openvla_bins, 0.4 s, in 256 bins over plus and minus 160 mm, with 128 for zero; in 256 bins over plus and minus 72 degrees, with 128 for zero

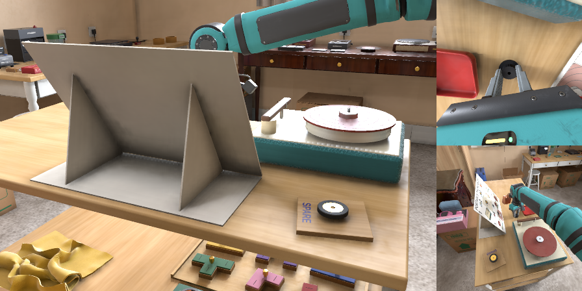R -10 -11 931, 1 93 36, 2 36 -93, 29. Camera 341, -2 -93 -36

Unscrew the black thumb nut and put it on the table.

128 128 128 128 128 128 106
